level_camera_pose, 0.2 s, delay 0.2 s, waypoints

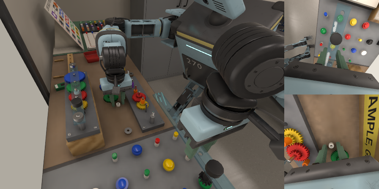R -82 439 440, 0 100 0, -93 0 -37, 31. L 132 286 155, 0 100 -1, -93 0 -37, 29. Base. Camera 458, 3 66 75, 100 -5 0
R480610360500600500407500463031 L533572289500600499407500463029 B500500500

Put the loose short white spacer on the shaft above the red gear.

R480611360500600500407500463031 L533572289500600499408500462018 B499500500
